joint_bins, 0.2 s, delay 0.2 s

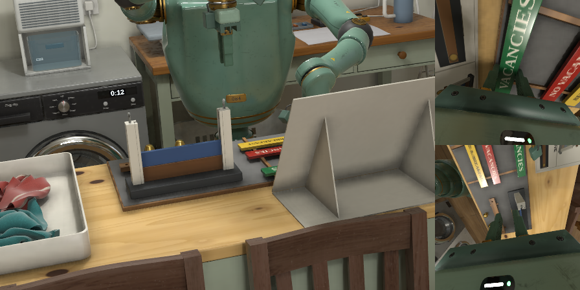R joints 113 10 -88 62 -123 126 -91, 557 -56 1146, 0 0 -100, 99 17 0, 24. L joints 81 16 -80 56 107 -103 -9, 603 141 888, 0 0 -100, -98 -17 0, 35. Torso joints 328. Camera 2184 -195 1550, -93 6 -35, 9 99 -7

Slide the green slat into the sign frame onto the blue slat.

128 128 128 128 128 128 128 55 130 129 128 132 131 124 132 0 128
